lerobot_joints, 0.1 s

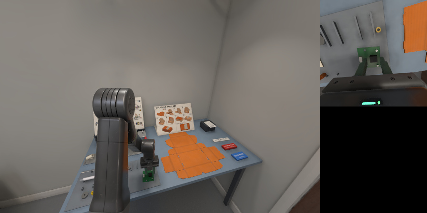R joints 41 38 108 0 35 -10, 309 -304 32, 0 0 -100, -52 -85 0, 38. Torso joints 416. Camera -97 -60 707, 71 -58 -40, -63 -78 0
{"j1.pos": 41.1, "j2.pos": 37.7, "j3.pos": 107.7, "j4.pos": 0.2, "j5.pos": 34.6, "j6.pos": -10.0, "grip.pos": 34, "t1.pos": 416.2}

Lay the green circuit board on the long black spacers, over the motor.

{"j1.pos": 41.2, "j2.pos": 39.4, "j3.pos": 107.9, "j4.pos": 0.2, "j5.pos": 32.7, "j6.pos": -10.1, "grip.pos": 34, "t1.pos": 416.3}
